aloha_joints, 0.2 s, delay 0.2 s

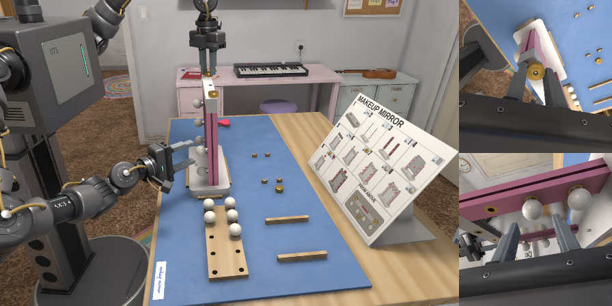R joints 46 52 -94 124 32 -13 -44, 485 -109 951, 67 74 -1, 0 -1 -100, 50. L joints 137 8 -130 95 -55 45 55, 512 117 1135, 0 -1 -100, 87 -49 0, 25. Torso joints 713. Base. Camera 672 -888 1386, -8 87 -48, 100 9 0
[2.398, 0.141, -2.263, 1.653, -0.952, 0.785, 0.958, 0.23, 0.798, 0.901, -1.642, 2.156, 0.559, -0.220, -0.776, 0.45, 0.713, 0.000, 0.000, 0.000]

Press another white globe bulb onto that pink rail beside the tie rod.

[2.400, 0.141, -2.264, 1.651, -0.953, 0.787, 0.957, 0.00, 1.015, 1.017, -1.676, 2.140, 0.266, -0.225, -0.303, 0.49, 0.712, 0.000, 0.000, 0.000]
